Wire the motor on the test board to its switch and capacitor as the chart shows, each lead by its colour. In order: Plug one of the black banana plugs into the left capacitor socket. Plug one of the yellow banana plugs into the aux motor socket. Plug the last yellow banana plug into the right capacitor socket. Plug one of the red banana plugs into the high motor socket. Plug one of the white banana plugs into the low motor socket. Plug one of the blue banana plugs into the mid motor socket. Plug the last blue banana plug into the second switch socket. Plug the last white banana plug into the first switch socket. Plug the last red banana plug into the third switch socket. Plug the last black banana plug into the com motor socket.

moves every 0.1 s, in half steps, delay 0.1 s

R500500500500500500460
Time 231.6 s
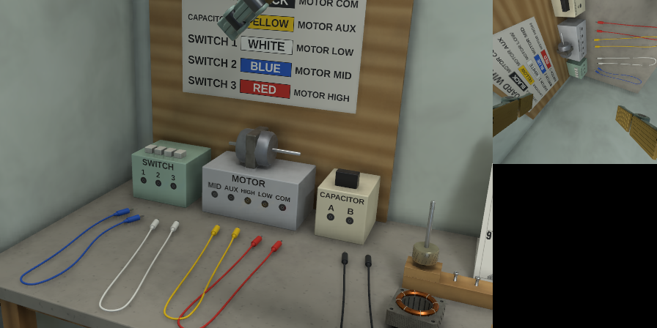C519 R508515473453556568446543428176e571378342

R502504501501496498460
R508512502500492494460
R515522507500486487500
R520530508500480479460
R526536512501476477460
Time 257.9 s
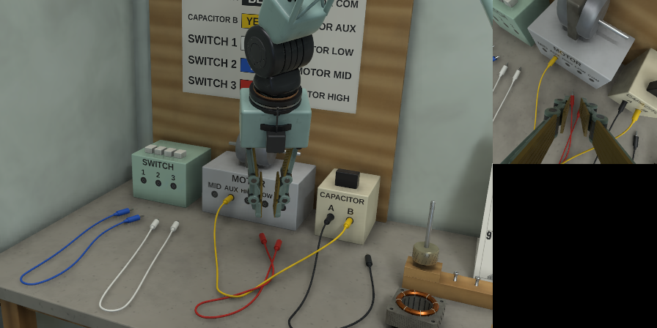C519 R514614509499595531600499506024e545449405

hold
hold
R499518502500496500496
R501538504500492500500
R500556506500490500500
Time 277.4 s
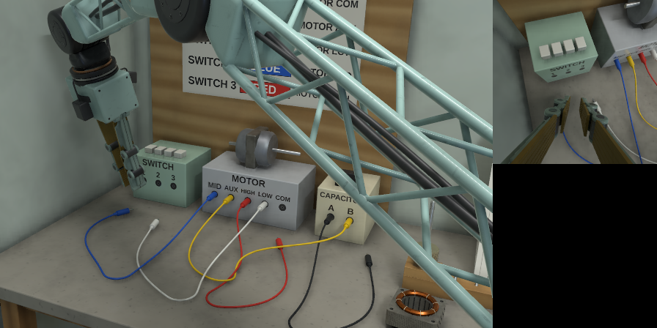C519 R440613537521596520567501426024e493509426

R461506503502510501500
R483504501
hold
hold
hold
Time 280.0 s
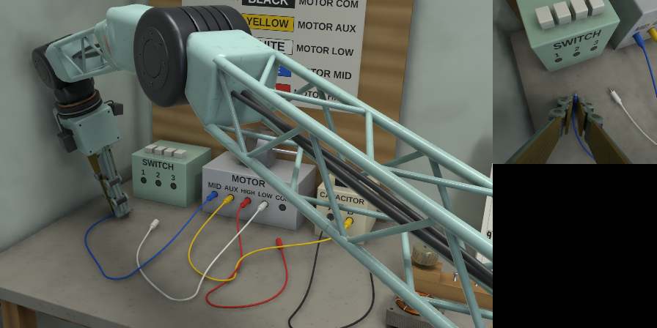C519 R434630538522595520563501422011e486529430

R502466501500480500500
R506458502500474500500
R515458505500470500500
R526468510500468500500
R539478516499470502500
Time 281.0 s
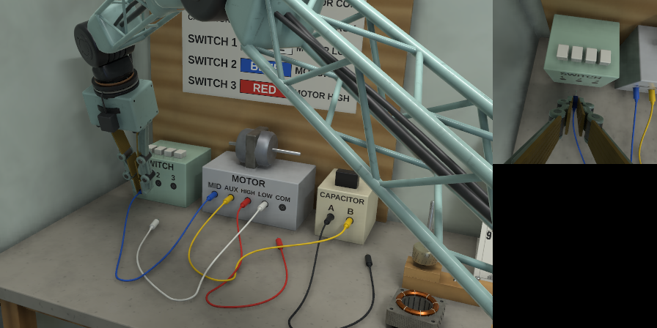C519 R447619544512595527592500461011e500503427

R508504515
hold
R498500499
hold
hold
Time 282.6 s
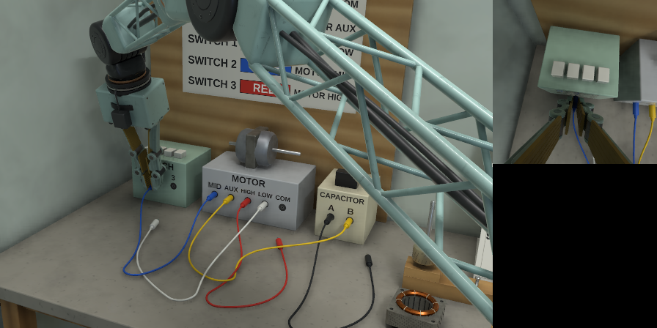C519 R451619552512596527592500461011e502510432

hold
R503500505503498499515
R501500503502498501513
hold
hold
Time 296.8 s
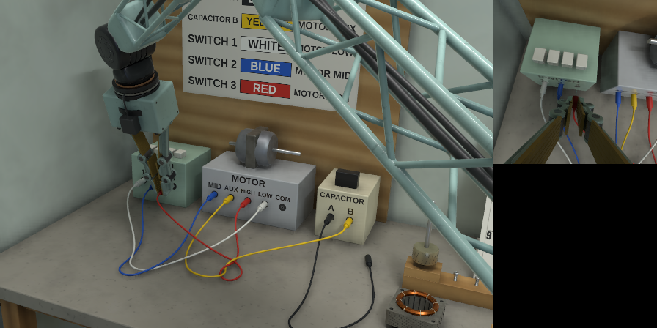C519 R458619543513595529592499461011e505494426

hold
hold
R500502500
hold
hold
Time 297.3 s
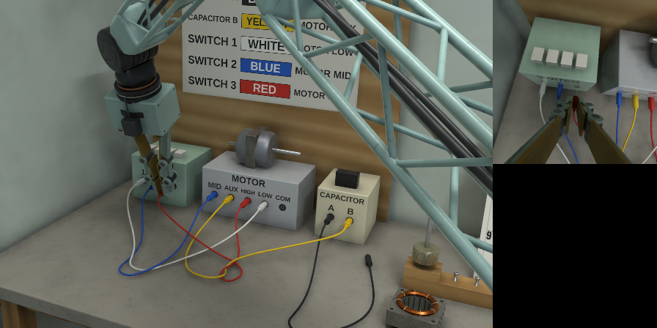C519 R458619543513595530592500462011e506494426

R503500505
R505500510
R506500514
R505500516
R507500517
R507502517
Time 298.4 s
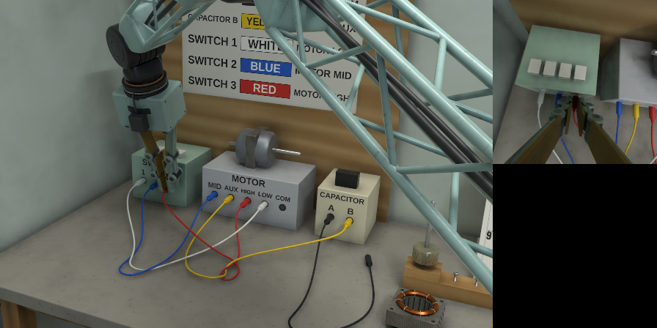C519 R460619548512595528592500462011e508498429

R503502505503500499514
R501502503502500501513
R501502503
hold
hold
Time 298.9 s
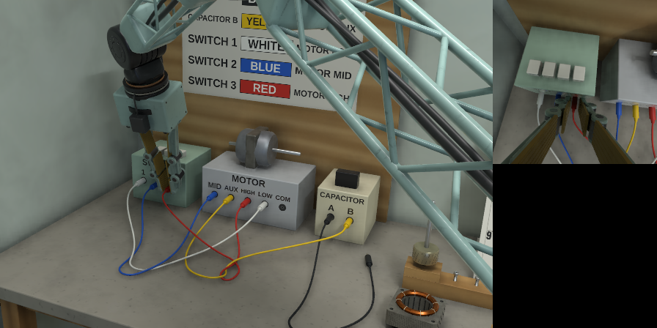C519 R461619548512595530592501461024e508497429

R500498500
R497484495
R500468487
R524462470498498499500
R551468457494496498500
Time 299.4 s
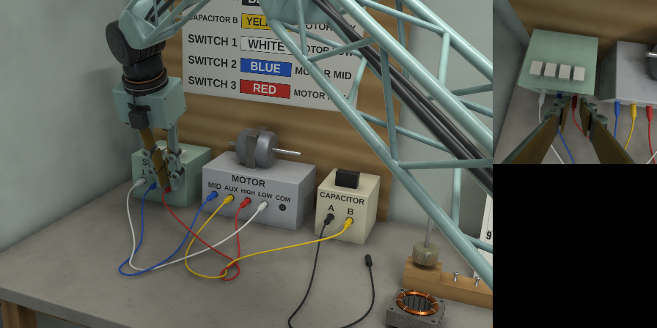C519 R461616547512595530592501461024e508494427

R576482450492494500500
R589498450491492501500
R597502451489492501500
R595502450489494501500
R595502450488494498500
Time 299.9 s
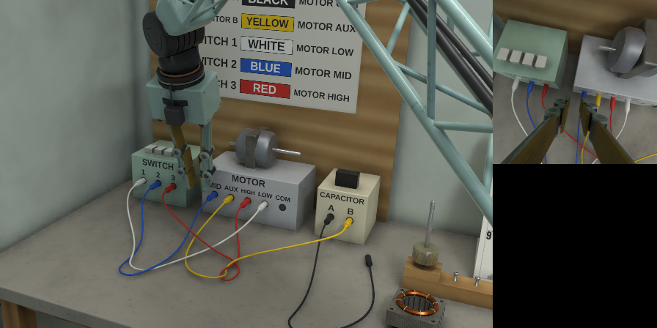C519 R481612535510596527595499468024e521475420

R596502448488494498500
R593502449488494498500
R595502450488494498500
R593504449488494498500
R595504450490494499500
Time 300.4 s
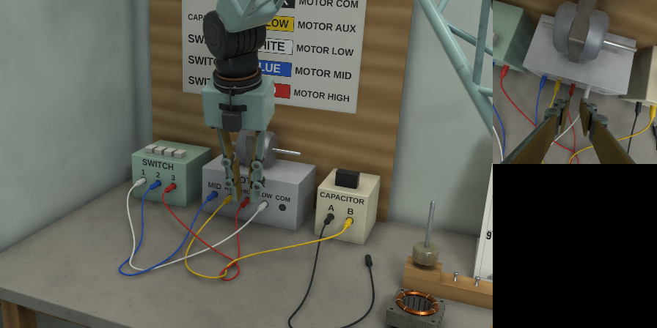C519 R506613521508597521597498474024e537461415

R593502449490494499500
R595502450488494498500
R595504450488492498500
R595504452490494499500
R593502449490494499500
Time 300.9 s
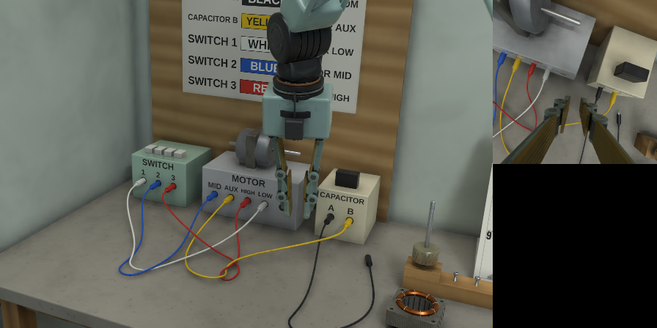C519 R532614507506599515598497482024e552452410

R593502451488494498500
R593502451489494496500
R585502455490494497500
R566502464492494498500
R544502478
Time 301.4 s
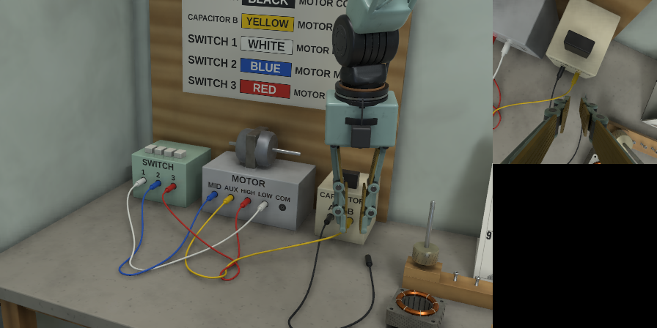C519 R557614494505600508599496488024e566445406

R519502491
R505500497497500497500
hold
hold
R501518503
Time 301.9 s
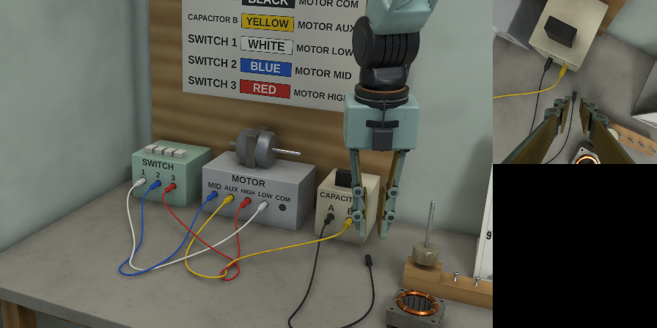C519 R563615491505600506599495490024e569445405

R501538503498500499500
R501556504
R501558503
R502550501
R500538500
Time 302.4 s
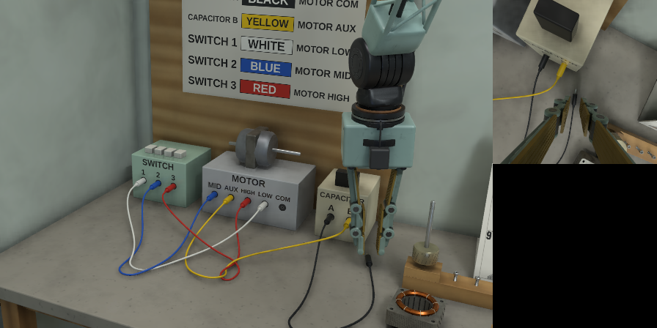C519 R564625492506600504599494490024e568451412

R500520500
R500508500
hold
R500500500500500500476
hold
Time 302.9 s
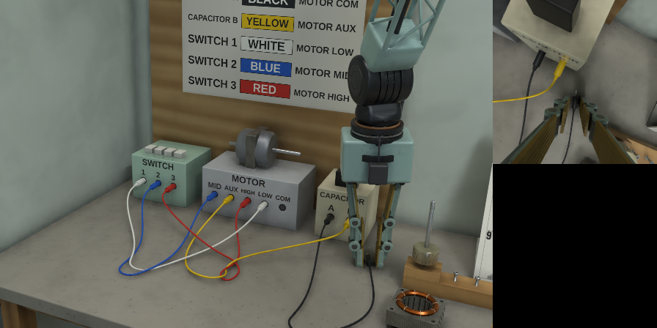C519 R564630492506600505599495490024e568453415

hold
hold
hold
hold
R500498500
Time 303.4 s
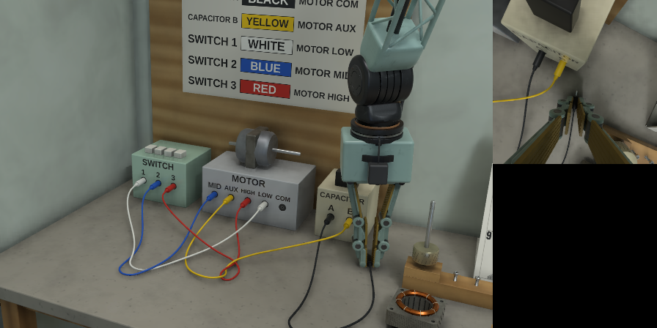C519 R564630492506600505599495490011e568453415

R500482500499502502500
R500462500499504502500
R498432499499508502500
R490418505499512502500
R461434524499514502500
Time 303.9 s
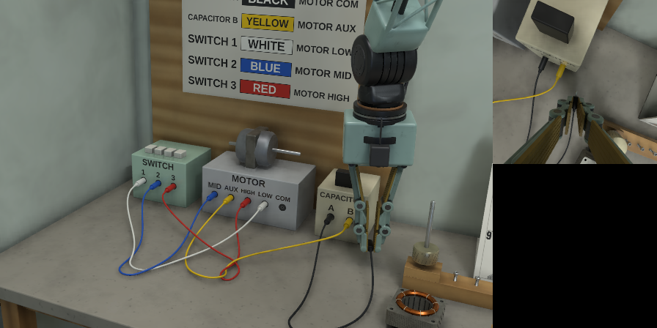C519 R563620492505600505599496485011e569449410

R428470543499514502500
R411494552497514501500
R408498553501512503500
R406500553503512503500
R406502553505512506500
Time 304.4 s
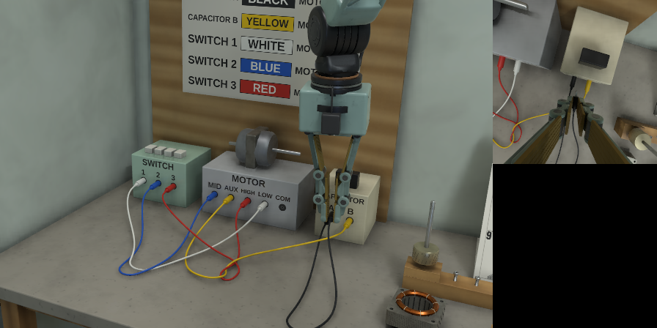C519 R543612503505600503596496472011e560451412

R406502553505512506500
R413504551503512505500
R431514541503510505500
R456526534503506505500
R480532525
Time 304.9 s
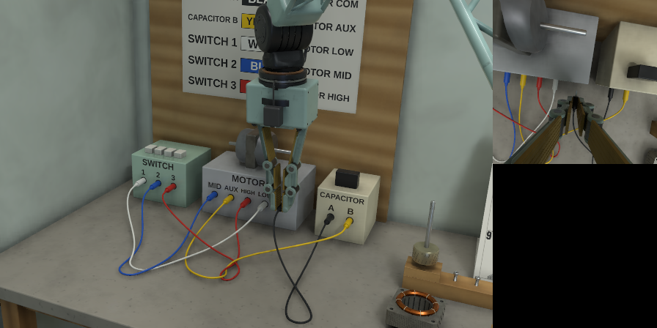C519 R521614516504600503592498462011e547462419

R497534516
R504522508
hold
hold
hold
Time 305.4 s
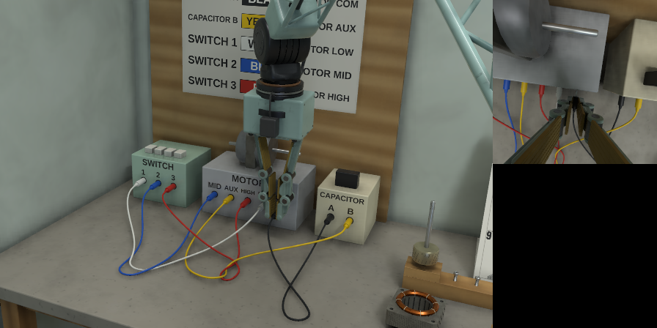C519 R520620519502600504592500462011e546466423

R503500505
R505500510
R507502513
R506502514
R506500514
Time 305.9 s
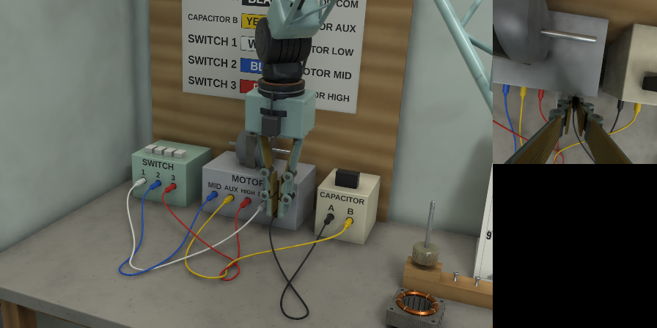C519 R521620521502600504592500462011e547467424

R509500519
R509502519
R507502517
hold
R503502509
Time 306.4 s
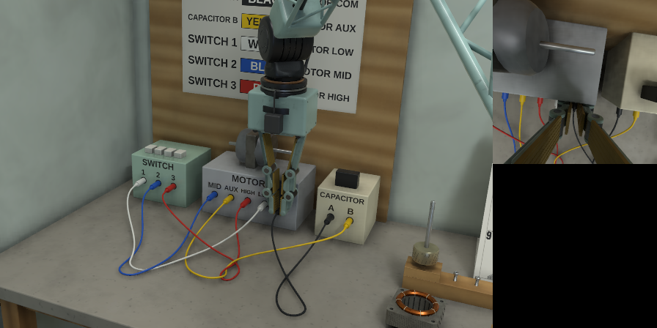C519 R522619524502600503592500462011e547470427

R504502508504500499500
hold
hold
R503502505503500499515
R501502503503500499513
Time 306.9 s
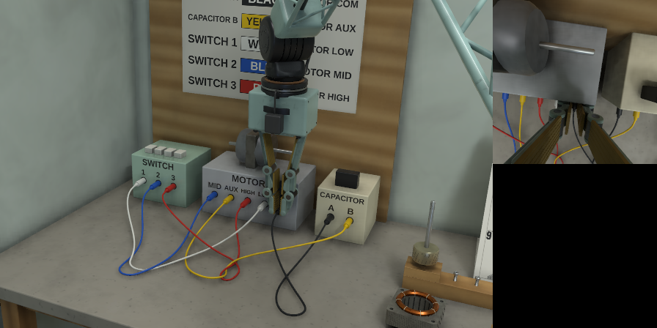C519 R522619524502600504592500462011e548469426

hold
hold
hold
R502498501
R499484496
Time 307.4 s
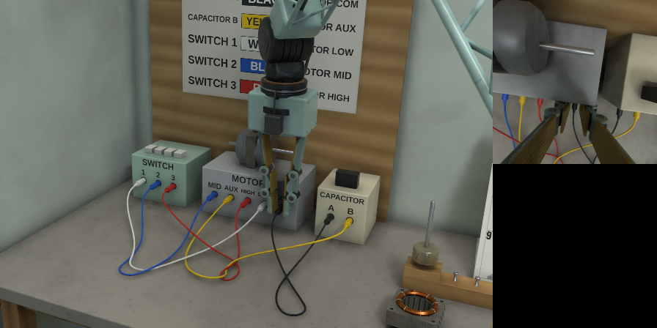C519 R522620524502600505592500462024e548469426

R495464490
R480438483
R464422482500500500540
R448414486498500499540
R442416490498500499540
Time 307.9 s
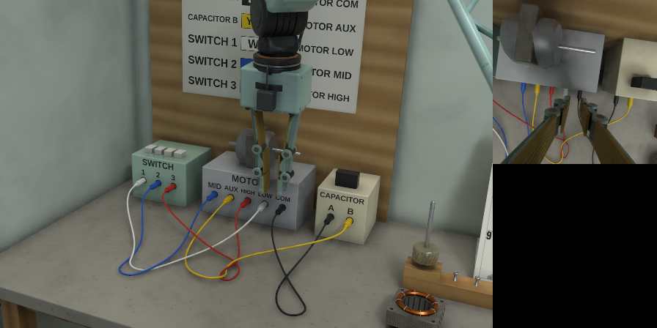C519 R516605521502600506592501462025e547462420

R439418494498500499540
R440414492498500499540
R440418492498500499540
R444424493497500501534
R458442495
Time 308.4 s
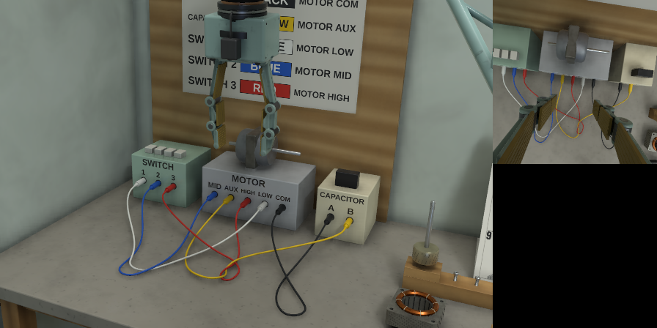C519 R500582518503600505592500461093e540457412

R473464498
R485484500
R496496501
hold
hold
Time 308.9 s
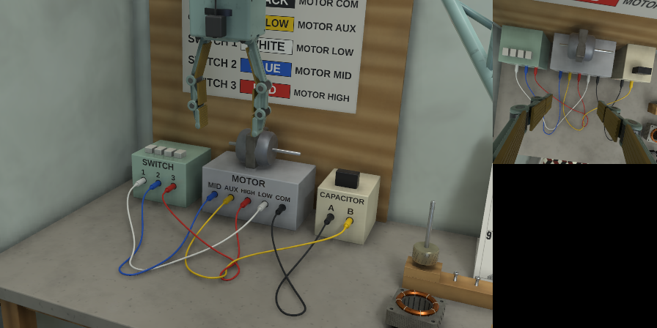C519 R495575518502600504592500462105e538456410

hold
hold
hold
hold
hold
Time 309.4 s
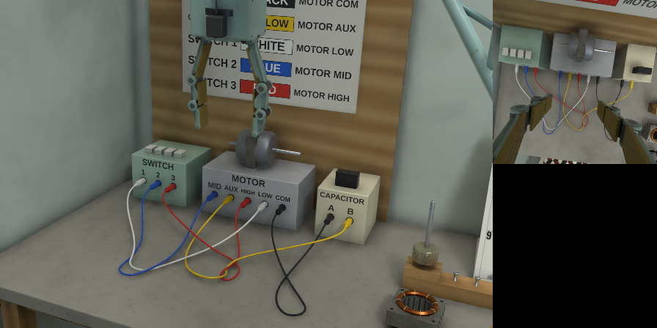C519 R495575518502600504592500462106e538456410

hold
hold
hold
hold
hold
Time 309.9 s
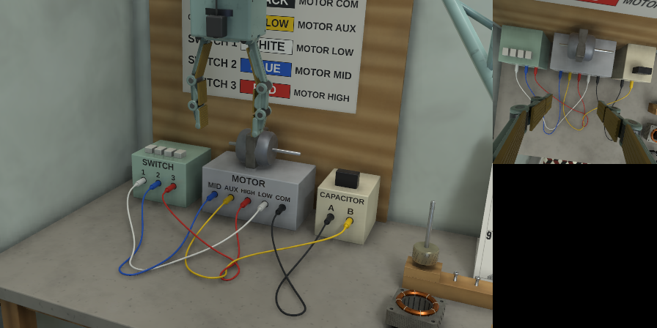C519 R495575518502600504592500462106e538456410

done
